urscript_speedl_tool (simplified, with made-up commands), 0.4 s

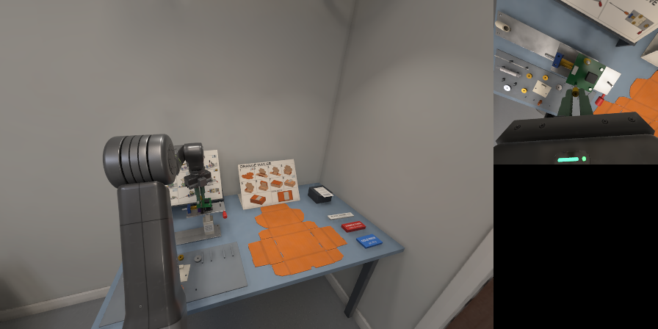R -217 450 649, 0 100 0, 71 0 70, 12. Camera 707, 0 40 92, 100 0 0

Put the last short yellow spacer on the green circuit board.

speedl(in_tool([0.001, 0.001, 0.027, 0.00, 0.00, 0.00]), a=5)
rq_move(255)
